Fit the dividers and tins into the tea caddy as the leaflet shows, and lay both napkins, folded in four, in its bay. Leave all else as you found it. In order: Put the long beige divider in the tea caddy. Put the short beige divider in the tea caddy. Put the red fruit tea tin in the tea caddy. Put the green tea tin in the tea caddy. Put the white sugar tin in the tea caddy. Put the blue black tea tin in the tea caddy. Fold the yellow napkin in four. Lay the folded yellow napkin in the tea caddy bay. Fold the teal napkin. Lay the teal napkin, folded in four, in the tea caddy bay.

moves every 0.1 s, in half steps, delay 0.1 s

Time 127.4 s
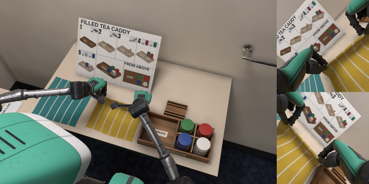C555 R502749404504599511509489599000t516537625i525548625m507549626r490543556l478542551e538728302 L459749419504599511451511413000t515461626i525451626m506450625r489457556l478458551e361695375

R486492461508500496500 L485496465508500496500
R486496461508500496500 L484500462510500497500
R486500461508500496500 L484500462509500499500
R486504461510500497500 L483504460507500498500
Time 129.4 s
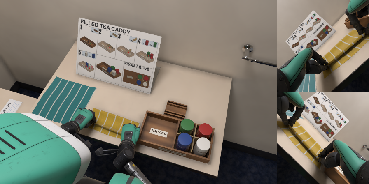C555 R492761374512593535507464593000t516537625i525548625m507549626r490543556l478542551e541731270 L448761391511593535453536420000t515461626i525451626m506450625r489457556l478458551e348705363

hold
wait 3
R503494503 L501494504
R505488508 L503488510
R506484513 L503484514
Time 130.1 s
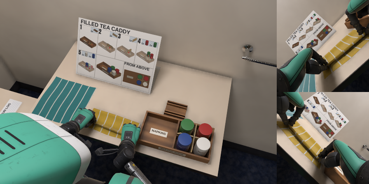C555 R492760375512593535507464593000t516537625i525548625m507549626r490543556l478542551e541731270 L448760392511593535453536419000t515461626i525451626m506450625r489457556l478458551e348704363

R505482515 L503484516
R506482519 L506484519e503488510
R509484522 L508486524
R510490525 L509490529
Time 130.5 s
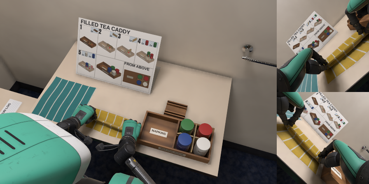C555 R493757379512593535507464593000t516537625i525548625m507549626r490543556l478542551e541732274 L450757395511593535453536419000t515461626i525451626m506450625r489457556l478458551e349703365

R511492527 L510492531
R508496520 L507498522
R504502508 L501502509
R501512498 L498510499
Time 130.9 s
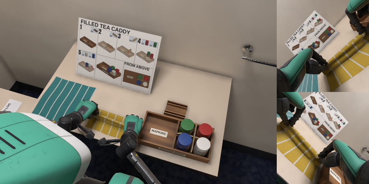C555 R494756383512593535507464593000t516537625i525548625m507549626r490543556l478542551e541732276 L451757399511593535453536419000t515461626i525451626m506450625r489457556l478458551e350702366

R498518493 L496516492
R498520493 L495520490
R498520493e503498492 L495520490
R498514493
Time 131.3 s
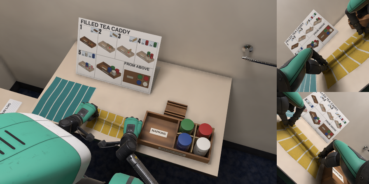C555 R494760381512593535507464593000t516537625i525548625m507549626r490543556l478542551e540732275 L450760398511593535453536420000t515461626i525451626m506450625r489457556l478458551e350704365

R501504498 L499504497
hold
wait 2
R501492503 L502492505
R504484508 L503486510498500499500
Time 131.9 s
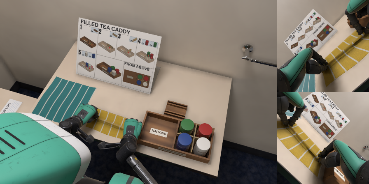C555 R494761381512593535507464593000t516537625i525548625m507549626r490543556l478542551e540732275 L450761397511593535453536419000t515461626i525451626m506450625r489457556l478458551e350704365

R503478514499500502500 L503480514
R505474517497500501500 L505474517497500501500e504482512
R506472519496500501500 L506472519497500501500
R506472524 L510472520497500501500
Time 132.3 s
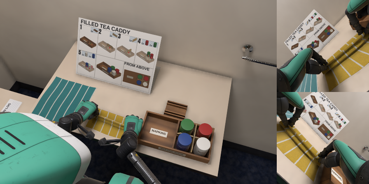C555 R495756384511593534508465593000t516537625i525548625m507549626r490543556l478542551e541732279 L451756400511593534453535419000t515461626i525451625m506450625r489457556l478458551e350701367

R508474526497500501500 L510474525496500501500
R509476527497500501500 L511474527
R509478529497500501500 L511476527497500501500
R509480529497500501500 L509478527497500501500
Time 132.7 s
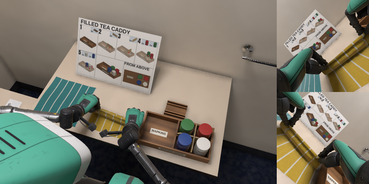C555 R496751389510594532508468594000t516537625i525548625m507549626r490543556l478542551e540732285 L454751406510594532453533418000t515461626i525451625m506450625r489457556l478458551e352699369

R509484527497500501500 L509482529497500501500
R508486524497500501500 L509484529497500501500
R507488522 L508488526
R506492519498500499500 L506492519498500499500
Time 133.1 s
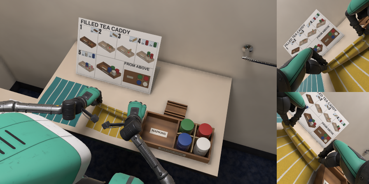C555 R498748394510595530508469595000t516537625i525548625m507549626r490543556l478542551e540731289 L455748411509595530453530417000t515461626i525451625m506450625r489457556l478458551e354698370

R502494511
hold
L500500500
hold
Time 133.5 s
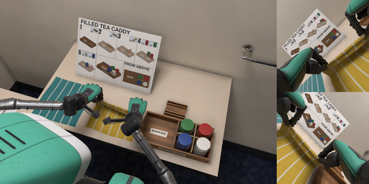C555 R499747397510595529508470595000t516537625i525548625m507549626r490543556l478542551e539731292 L456747413509595529453530417000t515461626i525451625m506450625r489457556l478458551e354697371

hold
hold
hold
R498502493502500501500 L496502492502500501500
R497504486 L495504485
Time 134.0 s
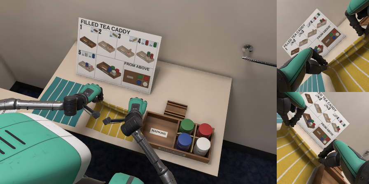C555 R499747397510595529508470595000t516537625i525548625m507549626r490543556l478542551e540731291 L456747413509595529453530417000t515461626i525451625m506450625r489457556l478458551e354697371

R494506481503500499500 L494508481503500499500e492500497
R493508478504500499500 L493510478505500498500
R494514476505500498500 L491512478
R494516476505500498500e507498475 L491514478504500499500
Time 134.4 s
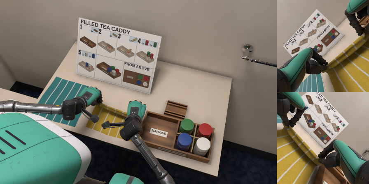C555 R497748394510594531508468594000t516537625i525548625m507549626r490543556l478542551e540732288 L455749410510594531453532418000t515461626i525451625m506450625r489457556l478458551e353698370

R494520476505500498500 L491518478504500499500
R496522477505500498500 L492520476505500498500
R494524476504500499500 L489522477507500498500
R492522476504500499500 L489522477507500498500
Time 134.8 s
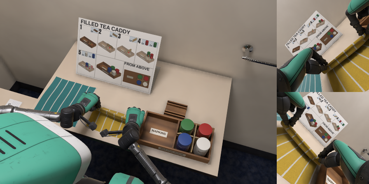C555 R496753388512593536507464593000t516537625i525548625m507549626r490543556l478542551e541732281 L453753404511593535453536419000t515461626i525451625m506450625r489457556l478458551e351701367

R494522476505500498500 L489522477504500499500
R495522479 L491522478503500499500
R496520482503500499500 L494520481503500499500
R495516483503500499500 L493518483503500499500
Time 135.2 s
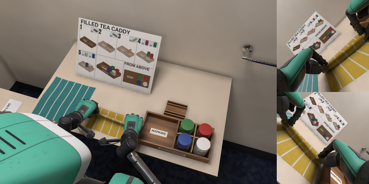C555 R495758384513592538507461592000t516537625i525548625m507549626r490543556l478542551e540733275 L451757400512592538454539421000t515461626i525451625m506450625r489457556l478458551e350704365

R497514486503500499500 L495514485504500499500
R498512487 L496512488
R501508492
L500502500
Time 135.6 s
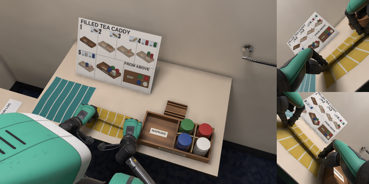C555 R494760381513591540507459591000t516537625i525548625m507549626r490543556l478542551e540733272 L450760397513591540454541421000t515461626i525451625m506450625r489457556l478458551e349706364

hold
hold
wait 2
R502498501497500501500t500513496i498496498m499495497r500500501 L499498502497500501500t501487495i498504498m500504497r500500501
R502498501496500501500t500504498i500505501m499504499r500500503l501499503 L499498502495500502500t500497497i500494501m500496499r501502503l501501503
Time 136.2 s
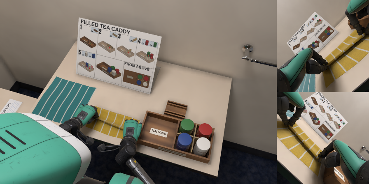C555 R494761381513591539507460591000t516537625i525548625m507549626r490543556l478542551e540733273 L450761397512591539454540421000t515461626i525450626m507449625r490457556l478458551e349706364

R501496503493500502500t500494499i500514501m499515500r500498508l501498507 L499498502493500502500t500508499i500488501m500488500r500503508l501502507
R499496502490500503500t500490499i501517501m500516500r500498505l500499505 L499498502490500503500t500512499i498490499m500485500r500501505l500502505
R498496499492500504500i500514500m500513500r500500502l500499503 L500496500490500503500t500512500i500486500r500500502e502486507
R498498499495500502500i499507499m500505500r500500502l500500502 L500498500493500502500i499493499m500495500r500500502l500500502
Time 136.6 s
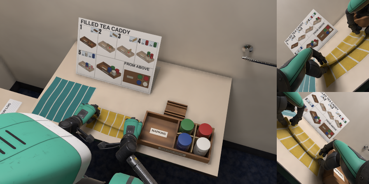C555 R494760381511593534508465593021t515529624i525564626m506565625r490541562l479540557e540732275 L450760397510594534453535419019t515471624i524437626m507435625r490459562l478461557e350704365

R500498500496500501500
Rr500500502l500500502 Lr500500502
Rr500500502 Lr500500502l500500501
hold
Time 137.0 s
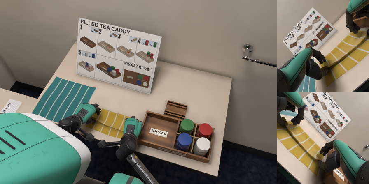C555 R494760381511594532508467594024t515527624i524566625m506566626r490541565l479539559e540732275 L450761397510594532453533418024t515473624i523434625m507434625r490459565l478460559e350703365

hold
R496500492497500501500 L498498493497500501500
R495500483495500502500 L497498484493500502500
R496500477492500504500 L493500478490500503500
R494500475490500503500 L490500475490500503500
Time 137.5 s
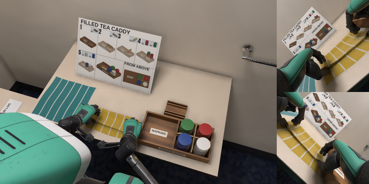C555 R493760378509595529508470595024t515527624i524566625m506566626r490541566l479539559e541732274 L449760394509595529453529417024t515473624i523434625m507434625r490459566l478460559e349703365

R492500474489500502500 L491502473490500503500
R493502472489500502500 L491502471490500505500
R492500474490500505500 L491502471488500504500
R492500476490500505500 L493500472489500502500
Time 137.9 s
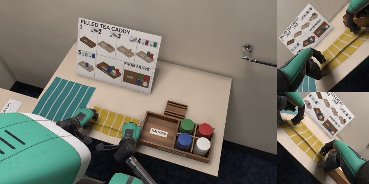C555 R491761372507597522509478597024t515527624i524566625m506566626r490541566l479539559e541731273 L447761388507598521452522415024t515473624i523434625m507434625r490459566l478460559e348702364

R491498478490500503500 L493498478490500503500
R494500481491500501500e508496503 L493498485
L495498492497500501500
L497498497497500501500
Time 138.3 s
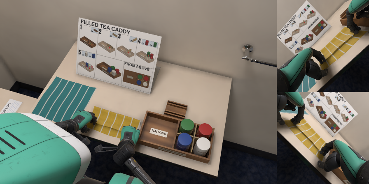C555 R490761368506599516509483598024t515527624i524566625m506566626r490541566l479539559e542731273 L446761384505598517452517414024t515473624i523434625m507434625r490459566l478460559e347702364

L500498500
hold
hold
R501496503497500501500 L503496503496500501500
R502494507492500504500 L504492508493500502500e505486510
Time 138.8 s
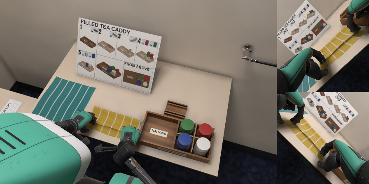C555 R490761368506599516509483598024t515527624i524566625m506566626r490541566l479539559e542731273 L446761384505599516452516414024t515473624i523434625m507434625r490459566l478460559e347702364

R502490511488500504500 L505490510490500503500
R502490513486500503500 L504492512487500506500
R503490516485500505500 L506492513485500505500
R502490518485500505500 L505490515483502505500
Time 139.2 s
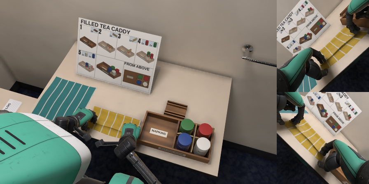C555 R490759370503600509510491599024t515527624i524566625m506566626r490541566l479539559e542731278 L447759386503600509451509413024t515473624i523434625m507434625r490459566l478460559e348699366

R502492518483500507500 L507494515481500506500
R502496518483500507500 L507498517481500506500
R503498520483500507500 L507500517483500505500
R503498520483500505500 L505500517485500505500
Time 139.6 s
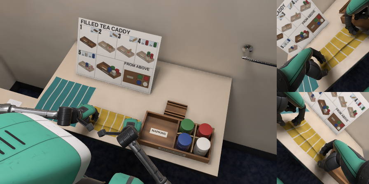C555 R491758373498600495510505599024t515527624i524566625m506566626r490541566l479539559e539732287 L448758389498600494451494413024t515473624i523434625m507434625r490459566l478460559e351697369

R503498516483498505500 L504502512485500505500
R502500511486498503500 L504502508486500503500
R502508505493500502500 L503508503491500501500
R499514502497500501500 L502514501
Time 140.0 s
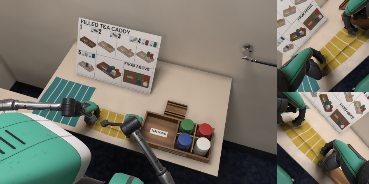C555 R491758376495599484508516598024t515527624i524566625m506566626r490541566l479539559e538732292 L449759391495599484451484414024t515473624i523434625m507434625r490459566l478460559e354697371

R499512497
hold
L499500497
R500500500
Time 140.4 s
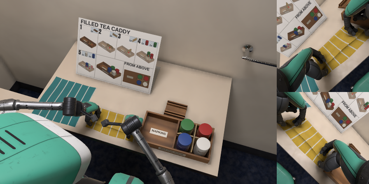C555 R491760376495598483508517598024t515527624i524566625m506566626r490541566l479539559e537733292 L449760391495599483451483414024t515473624i523434625m507434625r490459566l478460559e354698371

hold
L500500500
R500502500 L500502500
hold
R498502499 L501502498
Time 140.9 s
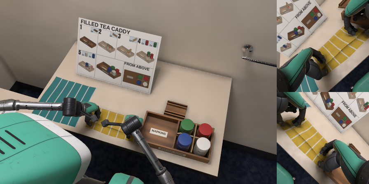C555 R491760376495598483508517598024t515527624i524566625m506566626r490541566l479539559e537733292 L449761391495599483451483414024t515473624i523434625m507434625r490459566l478460559e354698371

R498502499 L501502498
hold
R499502496 L499502497
R498502493 L498502495
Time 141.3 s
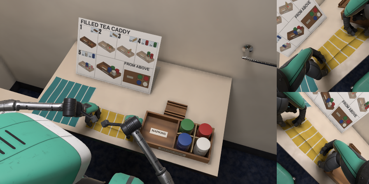C555 R491761376495598483508517598024t515527624i524566625m506566626r490541566l479539559e537733292 L449761391495599483451483414024t515473624i523434625m507434625r490459566l478460559e354698370

R497502490 L497502490
R496502488 L496502488
R496502488 L496502488
R496502488 L496502488
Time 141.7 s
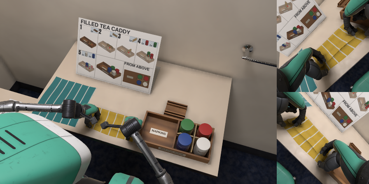C555 R490761374495598483508517598024t515527624i524566625m506566626r490541566l479539559e538733290 L448762389495599484451483414024t515473624i523434625m507434625r490459566l478460559e353698370

R496502488 L496502488
R496502488 L496502488
R498502489 L497500490
R499502491 L497502490
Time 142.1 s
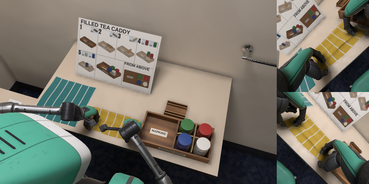C555 R489762372495599484508517598024t515527624i524566625m506566626r490541566l479539559e538733288 L447762386495599484451483414024t515473624i523434625m507434625r490459566l478460559e352699369

hold
hold
Li501500501
Lm500500501
hold
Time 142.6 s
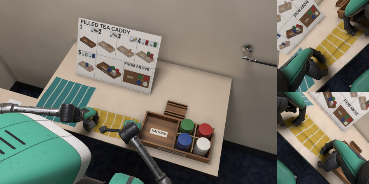C555 R489762370495598483508517598024t515527624i524566625m506566626r490541566l479539559e538733287 L447763385495599484451483414024t515473624i524434625m507434625r490459566l478460559e352699369

Li500499500m499499501
R500498500t500498500i500502500m500502500 L500500500t500502500i500496500m499497500
R501490503503502499500t500495500i500506500m500505500 L501492503t500505500i500492500m499492500
R502478507 L502482507502500501500i500491500m500492500
R505476515505502498500 L503478514504500499500i500496500m500496500
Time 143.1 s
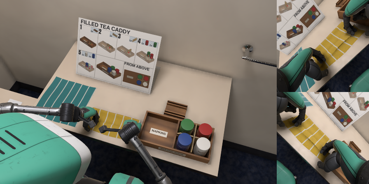C555 R490760371495599485509516598033t515523624i524571625m506571626r490541566l479539559e538733288 L447761386495599484451484414035t515477624i524427625m506427625r490459566l478460559e352698369

R507482522507500498500 L506482519506500500500i500501500m501500500
R508488531507500498500 L509488527507500498500i500502500
R510492538505500498500 L516490533507500498500m500501500
R510494544505500498500 L521492542507500498500m500501500
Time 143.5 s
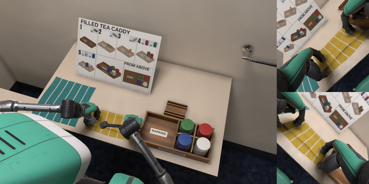C555 R491757376496599489510512599035t515522624i524572625m506571626r490541566l479539559e538733291 L449758390496599488451488414035t515478624i524428625m506427625r490459566l478460559e353698370

R511494551507500498500 L525494547507500498500
R513496552507500498500 L522496546507500498500
R512498549507500498500 L517498542507500498500
R510504542 L512504536505500498500e514498507
